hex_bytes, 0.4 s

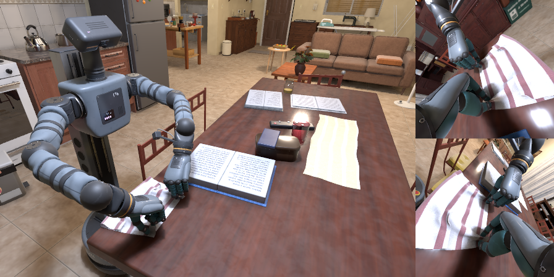R -154 552 453, 13 99 -6, 60 -2 80, 1, tips 14 34 124, 16 56 125, 6 43 74, -10 41 66, -21 39 60. L -94 552 579, 10 99 -5, 30 2 95, 0, tips 14 -35 125, 17 -49 125, 6 -44 74, -10 -40 66, -22 -39 60. Camera 568, 1 50 86, 100 -1 0

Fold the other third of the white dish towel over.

7FD8047DB800800801FE780083F80380C7B17F98008008008008008008008008007F87EE7DD800800801FFF8107837C881F89B7BC8018087E47F68017DE80A8017E6
